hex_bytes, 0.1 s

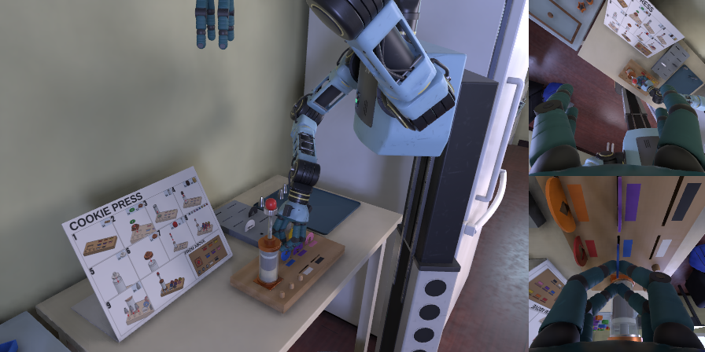R 74 660 976, -24 91 -32, 80 0 -60, 0, tips 19 -5 130, 19 8 130, -19 5 130, -19 -4 130. L -86 76 785, 0 100 0, 2 0 100, 112, tips 19 66 131, 19 -66 131, -19 -66 131, -19 66 131. Base. Camera 745, 1 41 91, 100 -2 0

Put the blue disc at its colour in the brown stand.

80A80E828800800800FFD800800800800800800800800800800800800800800800800800800000800800800800800800800800800800800800800800800
